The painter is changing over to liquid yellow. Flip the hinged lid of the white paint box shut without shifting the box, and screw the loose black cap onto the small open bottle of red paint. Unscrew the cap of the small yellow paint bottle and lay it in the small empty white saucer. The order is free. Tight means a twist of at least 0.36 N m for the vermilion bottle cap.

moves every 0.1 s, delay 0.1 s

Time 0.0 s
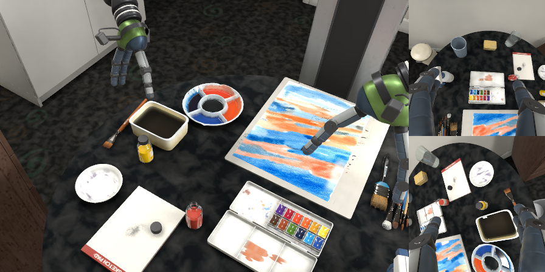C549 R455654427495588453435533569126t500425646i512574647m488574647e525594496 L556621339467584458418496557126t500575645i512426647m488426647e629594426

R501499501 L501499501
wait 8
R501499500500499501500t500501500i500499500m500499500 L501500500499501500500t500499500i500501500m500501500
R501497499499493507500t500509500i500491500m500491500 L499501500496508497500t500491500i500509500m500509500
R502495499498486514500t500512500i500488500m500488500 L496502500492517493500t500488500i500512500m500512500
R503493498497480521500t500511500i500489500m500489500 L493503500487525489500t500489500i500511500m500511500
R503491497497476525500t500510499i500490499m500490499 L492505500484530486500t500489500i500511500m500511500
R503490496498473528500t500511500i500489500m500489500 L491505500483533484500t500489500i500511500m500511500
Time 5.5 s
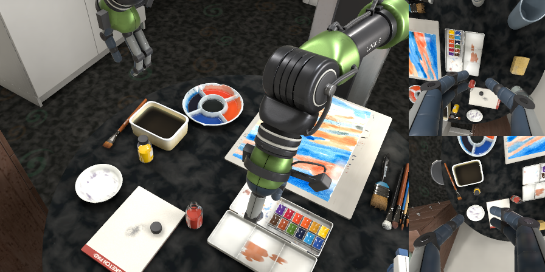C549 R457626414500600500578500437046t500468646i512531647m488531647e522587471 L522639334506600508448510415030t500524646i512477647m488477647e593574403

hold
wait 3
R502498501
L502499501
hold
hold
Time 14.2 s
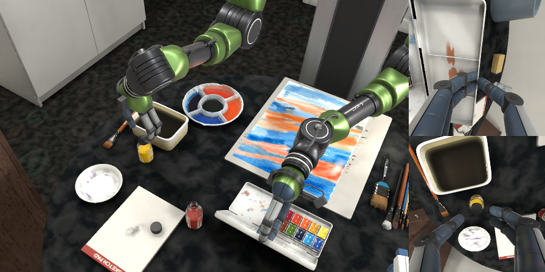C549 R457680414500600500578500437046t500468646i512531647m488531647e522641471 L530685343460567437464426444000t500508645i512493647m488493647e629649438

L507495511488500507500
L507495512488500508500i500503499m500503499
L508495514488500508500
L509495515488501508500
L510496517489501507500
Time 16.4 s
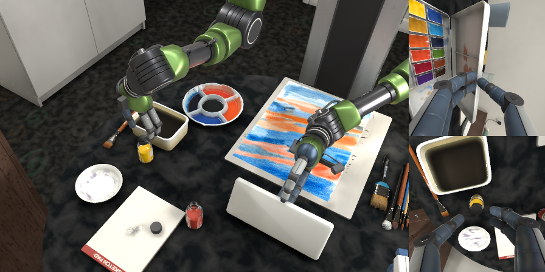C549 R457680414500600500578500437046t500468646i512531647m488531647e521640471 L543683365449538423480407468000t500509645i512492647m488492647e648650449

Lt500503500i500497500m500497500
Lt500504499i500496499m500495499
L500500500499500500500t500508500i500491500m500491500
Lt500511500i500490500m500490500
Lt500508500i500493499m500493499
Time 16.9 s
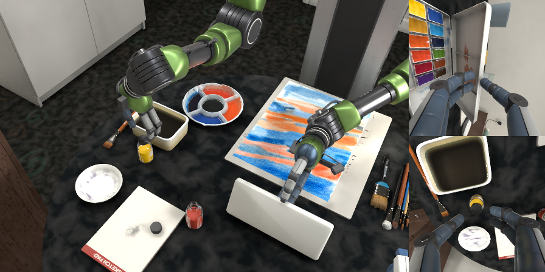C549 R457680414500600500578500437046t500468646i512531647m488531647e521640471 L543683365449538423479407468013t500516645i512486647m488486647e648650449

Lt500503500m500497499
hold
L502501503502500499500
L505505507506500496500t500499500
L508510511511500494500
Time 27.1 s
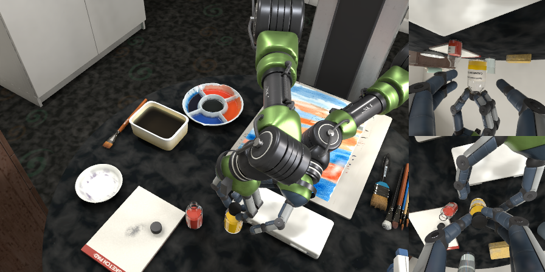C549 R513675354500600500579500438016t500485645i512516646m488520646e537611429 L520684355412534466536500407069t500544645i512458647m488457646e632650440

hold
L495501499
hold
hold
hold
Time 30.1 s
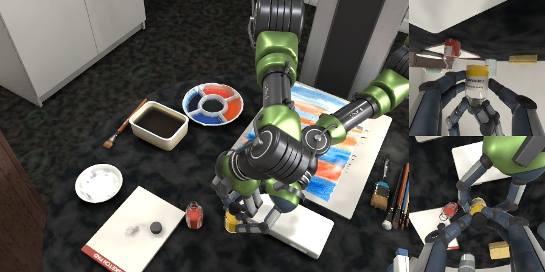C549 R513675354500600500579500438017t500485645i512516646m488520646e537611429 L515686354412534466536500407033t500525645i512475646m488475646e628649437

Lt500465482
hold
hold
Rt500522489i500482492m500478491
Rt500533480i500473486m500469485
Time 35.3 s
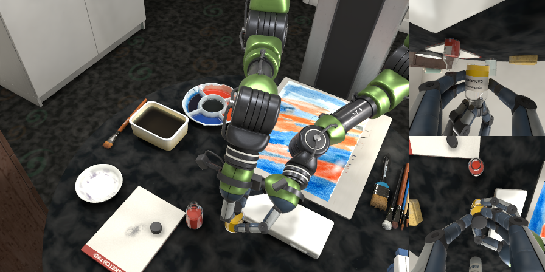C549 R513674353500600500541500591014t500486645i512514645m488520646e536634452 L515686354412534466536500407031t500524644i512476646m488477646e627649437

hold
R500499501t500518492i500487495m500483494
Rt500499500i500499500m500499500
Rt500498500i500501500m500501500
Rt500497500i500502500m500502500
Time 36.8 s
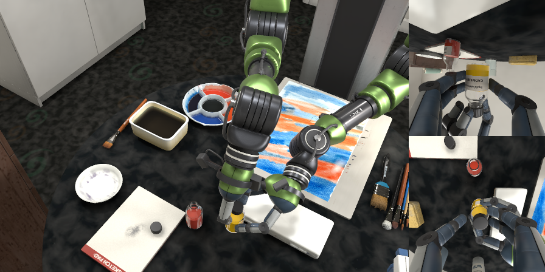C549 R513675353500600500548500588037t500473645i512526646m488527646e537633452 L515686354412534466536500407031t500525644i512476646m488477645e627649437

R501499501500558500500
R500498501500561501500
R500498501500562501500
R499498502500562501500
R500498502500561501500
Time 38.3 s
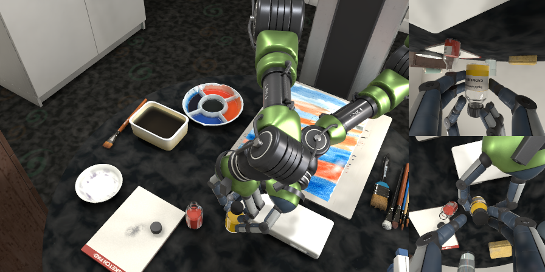C549 R513674354500600500579500438036t500473645i512526647m488527646e537610429 L515686354412534466536500407031t500525644i512476646m488477645e628649437

R504500502
hold
hold
hold
hold
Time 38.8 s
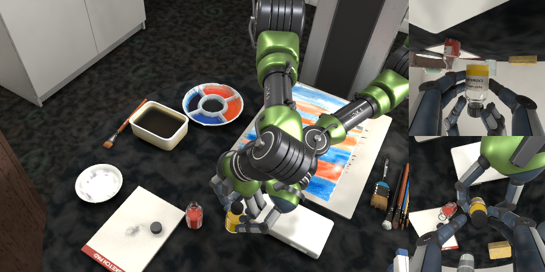C549 R514675354500600500579500438036t500473645i512526647m488527646e538611429 L515686354412534466536500407031t500525644i512476646m488477645e628649437

Rt500504500i500494500m500495500
hold
Rt500504500
Rt500504500i500494500m500495500
Rt500504500i500494500m500495500
Rt500504500i500497499
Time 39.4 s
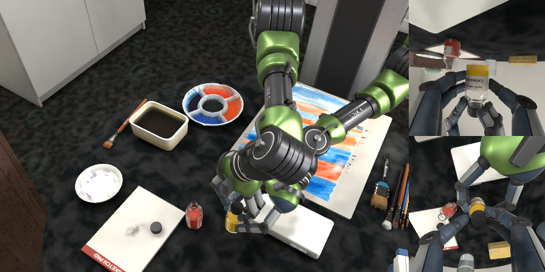C549 R514675354500600500579500438027t500477645i512521647m488522646e538611429 L515686354412534466536500407031t500525644i512476646m488477645e628649437

Rt500504500i500500499m500495500
Rt500504500m500499500
Rt500501500i500498500
Rt500505498i500493498m500495498
Rt500510496i500488497m500490497
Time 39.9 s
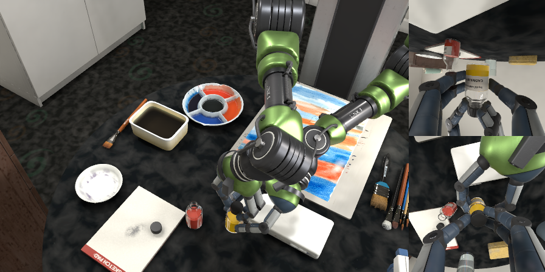C549 R514675354500600500579500438021t500482645i512520647m488519647e538611429 L515686354412534466536500407031t500525644i512476646m488477645e627649437

Rt500513494i500486495m500487495
R500499501500492500500t500510496i500489497m500490497
R500498501500477500500t500508497i500491497m500491497
R500498501500460500500
R500498501500448501500
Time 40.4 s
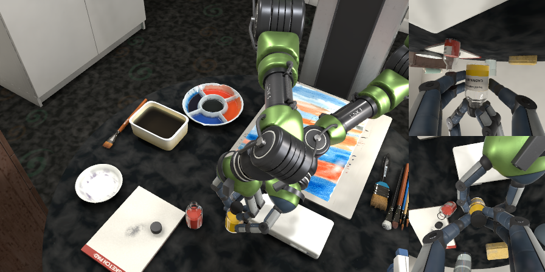C549 R514675353501600500584499445018t500483644i512518647m488518646e538612430 L515686354412534466536500407031t500525644i512476646m488477645e627649437

R500498501500442501500
R499498501499440501500
R499498500499439501500
R499499500499438501500 Lt500466485i500531486
R500498500499440501500t500510497i500490497m500491497
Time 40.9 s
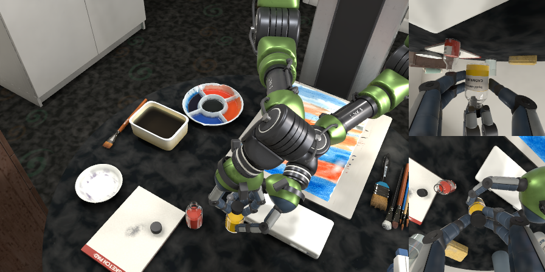C549 R514674353501600501598499520018t500483644i512518646m488518646e540626442 L515686354412534466536500407031t500524644i512476646m488477645e628649437

R500498501499442500500t500511496i500489496m500489496
R500498500499448500500t500513495i500488496m500488496
R500498500499455500500
R500499500499467500500
R500498500499481500500
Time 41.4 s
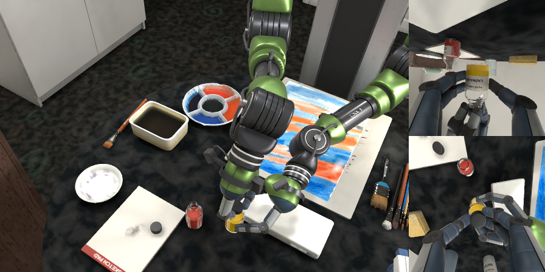C549 R514674353500600501555499583017t500483645i512517646m488517646e538633451 L515686354412534466536500407031t500525644i512476646m488477645e627649437

hold
hold
R500499501
hold
Rt500510496i500492497m500491497
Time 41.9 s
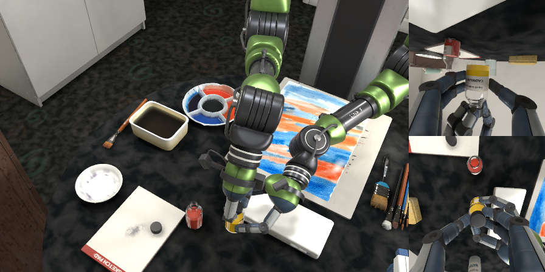C549 R514674353500600500541500591017t500483645i512517646m488517646e537634452 L515686354412534466536500407031t500525644i512476646m488477645e627649437

Rt500503499i500497499m500497499
Rt500499500i500501500m500501500
Rt500498500i500502500m500502500
Rt500497500i500503500m500503500
Rt500496500i500504500m500504500
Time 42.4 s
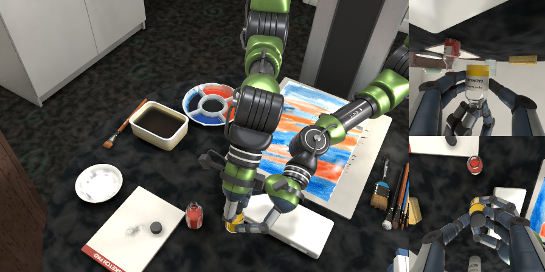C549 R514674353500600500541500591021t500481645i512519647m488519646e537634452 L515686354412535466536500407031t500525644i512476646m488477645e627649437

Rt500493500i500507500m500507500
Rm500507500
Ri500504500m500505500
Rm500502500
R501499502500502500500t500499501
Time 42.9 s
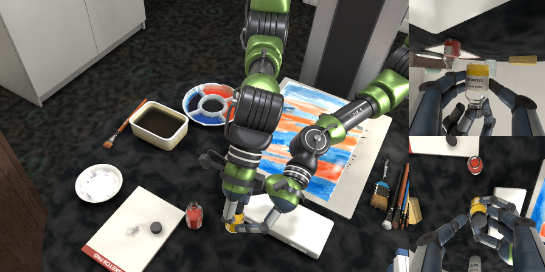C549 R514674353500600500541500591036t500474645i512526647m488527647e537634452 L515686354412534466536500407031t500525644i512476646m488477645e627649437

R500499502500515500500m500499500
R500499502500531500500
R500498501500546500500
R500497501500555500500
R500497501500560501500
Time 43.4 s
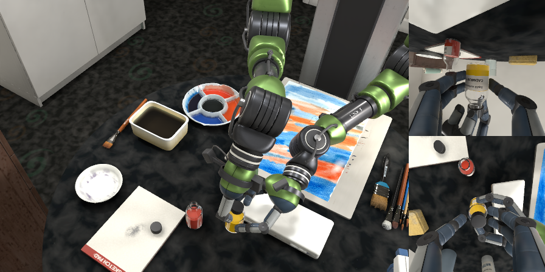C549 R514674353501600501564499577037t500473646i512526647m488526647e538633451 L515686354412534466536500407031t500525644i512476646m488477645e627649437

R500497501500562501500
R499497501500562501500
R499496501500562501500
R500497502500559501500
R500497502500556501500
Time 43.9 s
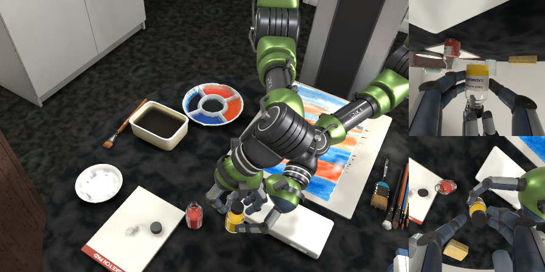C549 R514674353501600500600499502037t500473646i512526647m488526647e540624440 L515686354412534466536500407031t500525644i512476646m488477645e627649437

R500497503501548501500
R499497503501539501500
R500497502501525500500
R500498502500513500500
hold
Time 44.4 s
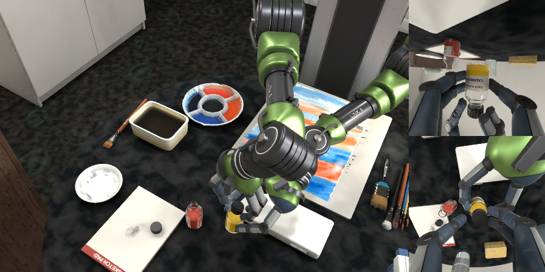C549 R514673354500600500581500442037t500473646i512526647m488526647e538612429 L515686354412534466536500407031t500525644i512476646m488477645e628649437

hold
hold
hold
R500499501500500500500t500506500i500495500m500495500
hold
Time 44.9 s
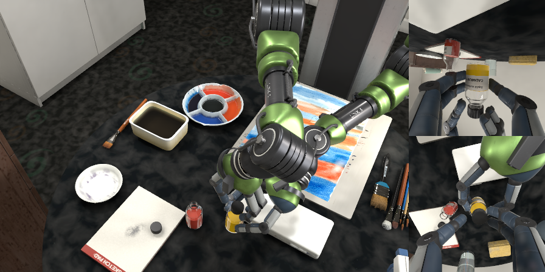C549 R514673354500600500579500438036t500473646i512526647m488526647e538611429 L515686354412534466536500407031t500525644i512476646m488477645e628649437

Rt500506500i500495500m500495500
Rt500506500i500495500m500495500
Rt500506500i500495500m500495500
Rt500506500i500500499m500495500
Rt500506500i500501500m500499500
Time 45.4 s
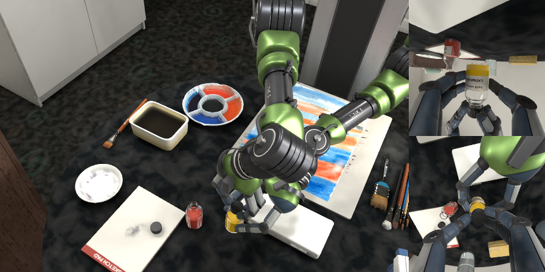C549 R514673354500600500579500438021t500482646i512521647m488519647e538611429 L515686354412534466536500407031t500525644i512476646m488477645e627649437

Rt500504498i500496499m500497499
Rt500509496i500490498m500492497
Rt500510495i500488496m500490496
R501499501500492500500i500489497
R500499501500477500500t500510496i500489497m500490497
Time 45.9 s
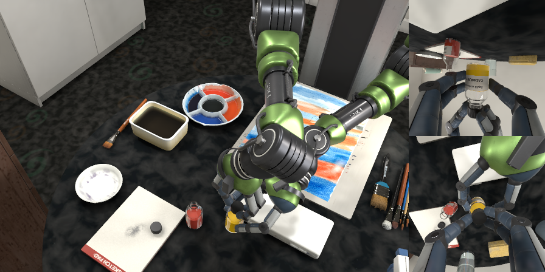C549 R514673354500600500579500439018t500484645i512520647m488519646e538611429 L515686354412534466536500407031t500525644i512476646m488477645e627649437

R500499501500460500500
R500498501500448500500t500511496
R500498501500442500500
R500498501499440501500t500513495i500488496m500489497
R499499501499439501500t500514494i500487496m500488496
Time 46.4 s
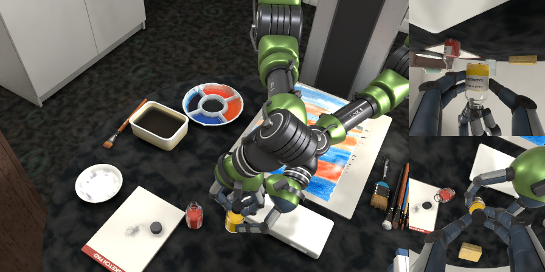C549 R514673353501600501600499494018t500484645i512520647m488518646e540621437 L515686354412534466536500407030t500525644i512476646m488477645e628649437

R499499501499438501500
R499499500499439500500
R500498500499442500500
R500498500499448500500
R500499501499456500500
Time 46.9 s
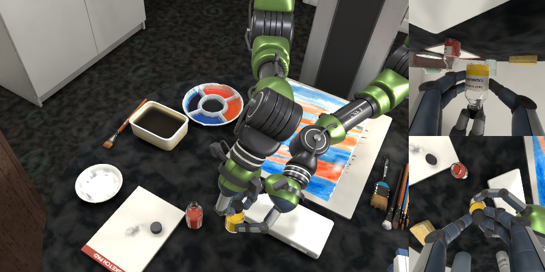C549 R514673353500600501571499571017t500485645i512520647m488518647e539631448 L515686354412534466536500407030t500524644i512476646m488477645e627649437

R500498501499467500500
R500497501
R500496501
R500495502
R500495502
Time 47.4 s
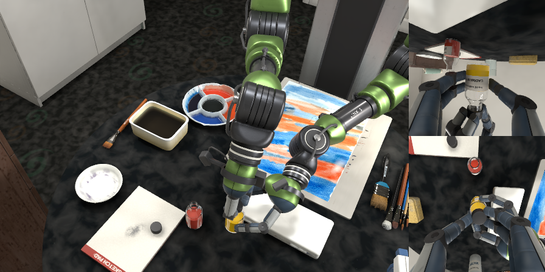C549 R514672353500600500541500591017t500485645i512520647m488518647e537633452 L515686354412535466536500407030t500524644i512476646m488477645e627649437

hold
hold
R500498501
hold
hold
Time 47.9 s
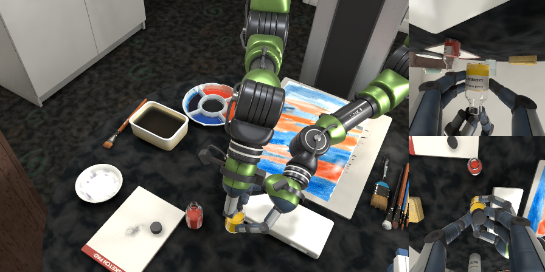C549 R514671353500600500541500591017t500485645i512520647m488518646e537633452 L515686354412534466536500407030t500525645i512476646m488477645e627649437

hold
Rt500513495i500486495
hold
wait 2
R490493505500501500500
R478488510500504500500
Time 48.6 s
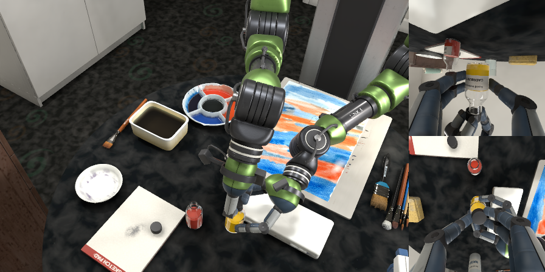C549 R514671353500600500541500591017t500485645i512520647m488518646e537633452 L515686354412534466536500407030t500525645i512476646m488477645e627649437

R460493518500507500500
R446504524500510500500
R437514528500511500500
R433519530500512500500
R432520530500513500500
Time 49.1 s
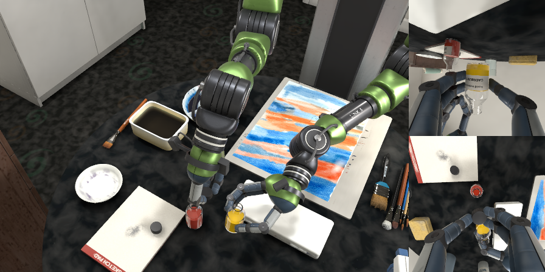C549 R496671361500600500551499586017t500485645i512520647m488518646e531635455 L515686354412534466536500407030t500525645i512476646m488477645e627649437

R432521530500513501500
R432521530500513501500
R432521530500512501500
R432520531500513501500
R432520530500513501500
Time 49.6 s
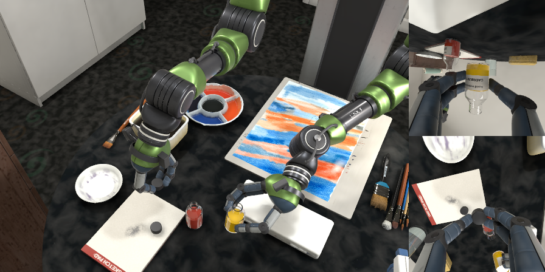C549 R468680373501600500566499575017t500485645i512520647m488518646e522636460 L515686354412534466536500407030t500525645i512476646m488477645e627649437

R432520530500513501500
R432521530500512500500 L501499501
R435523529500512500500
R440527527500512501500
R454532521499509501500
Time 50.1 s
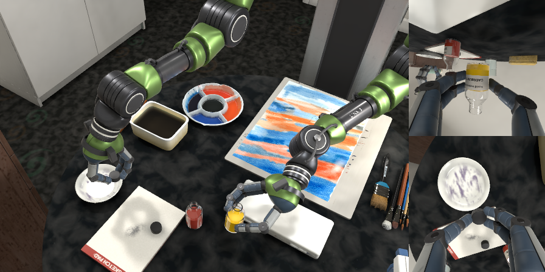C549 R440689385501600501578499563017t500485645i512520647m488518646e511632462 L515686354412534466536500407030t500525645i512476646m488477645e628649437

R469536515
R485535508
R494529504500501501500
R500518501
R501508501
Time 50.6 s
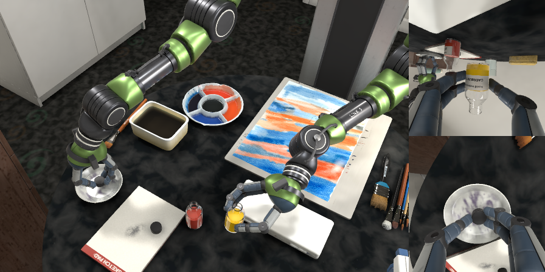C549 R430703390501600500582499557017t500485645i512520647m488518646e503627460 L515686354412534466536500407030t500525645i512476646m488477645e628649437

hold
hold
hold
hold
Rt500509497i500489497m500491497
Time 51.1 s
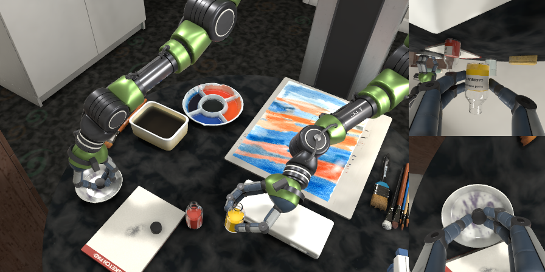C549 R430704390500600500582500557017t500485645i512520647m488518646e502626460 L515686354412534466536500407030t500525645i512476646m488477645e628649437

Rt500503499i500496499m500497499
Rt500499500i500501500m500501500
Rt500498500i500502500m500502500
Rt500497500i500504500m500503500
Rt500496500i500504500m500504500
